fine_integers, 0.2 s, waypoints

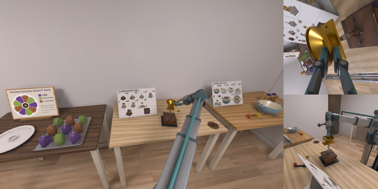R 380 -697 1084, 73 15 -67, -65 -14 -75, 9. Base. Camera 19 106 1651, 62 -61 -49, -70 -71 0
38027,-69739,108370,-18629,15176,-6841,883,0,0,0

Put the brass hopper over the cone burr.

37950,-69951,105557,-18684,15088,-6801,0,11,16,-2
